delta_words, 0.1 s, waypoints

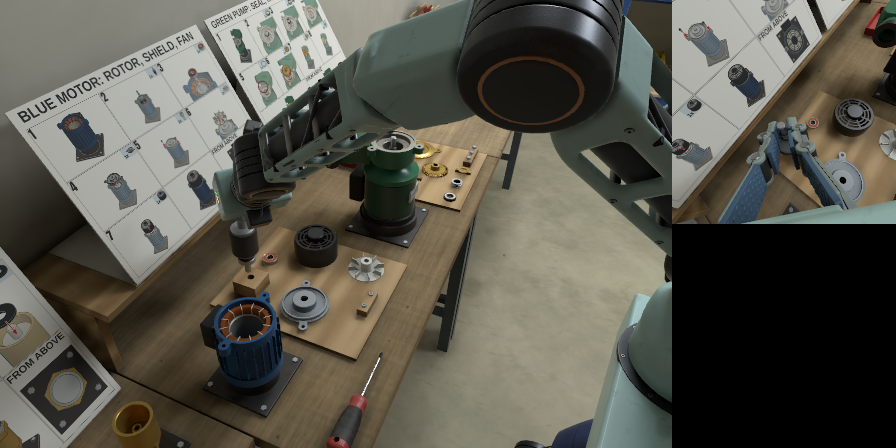R -162 517 709, -28 70 65, 92 0 39, 11. Camera 719, 0 61 79, 100 1 0

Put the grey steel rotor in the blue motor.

R right 10 up 43 near 65 tipaway 0 close 11
